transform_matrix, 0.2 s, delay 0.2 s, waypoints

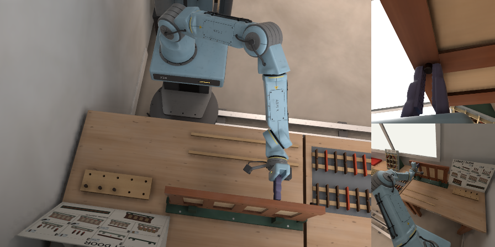R 691 407 252, 100 2 -2, -2 0 -100, 11. Base. Camera 940 180 1287, -40 -8 -91, -14 99 -2
matrix: 0.018 -0.020 1.000 0.691 -1.000 -0.001 0.018 0.407 0.001 -1.000 -0.020 0.252; gripper: 0.011
base: 0.000 0.000 0.000

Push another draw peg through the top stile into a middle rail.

matrix: 0.018 -0.003 1.000 0.687 -1.000 -0.005 0.018 0.407 0.005 -1.000 -0.003 0.251; gripper: 0.000
base: 0.000 0.001 0.000
